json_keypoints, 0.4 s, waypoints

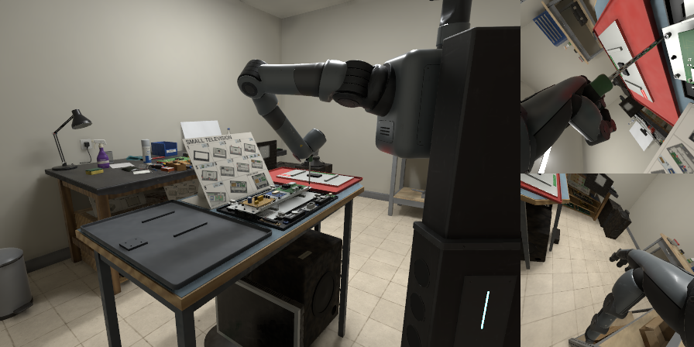R 470 -514 183, 0 0 -100, 98 21 0, 96, tips 17 -26 116, 31 121 114, 6 122 115, -20 122 111. L 597 291 187, 79 58 -18, -55 81 20, 0, tips 23 -36 94, 25 -44 67, 6 -39 65, -13 -38 60. Base. Camera -684 453 370, 98 2 -22, 1 -100 -1
{"right": {"points": [469.4, -514.6, 303.0, 412.8, -526.6, 182.9, 526.2, -502.3, 183.1], "thumb": [16.5, -26.4, 115.9], "index": [30.7, 120.8, 113.8], "middle": [5.6, 122.3, 115.0], "ring": [-19.5, 121.9, 111.3]}, "left": {"points": [501.9, 221.1, 208.1, 591.4, 299.3, 188.6, 602.4, 283.1, 184.5], "thumb": [22.7, -35.5, 93.7], "index": [24.8, -43.8, 67.2], "middle": [5.6, -39.1, 65.3], "ring": [-13.0, -37.9, 59.6]}, "base": [0.0, 0.0, 0.000]}

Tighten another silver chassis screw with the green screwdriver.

{"right": {"points": [469.3, -514.6, 302.9, 412.7, -526.6, 182.9, 526.1, -502.2, 183.0], "thumb": [16.3, -29.8, 114.1], "index": [30.3, 120.5, 114.4], "middle": [5.6, 122.3, 115.1], "ring": [-20.0, 121.7, 111.3]}, "left": {"points": [506.8, 216.7, 208.2, 587.7, 303.8, 189.1, 600.4, 288.8, 185.3], "thumb": [22.7, -36.1, 93.7], "index": [24.8, -45.1, 63.9], "middle": [5.6, -40.4, 59.2], "ring": [-13.0, -39.3, 58.0]}}
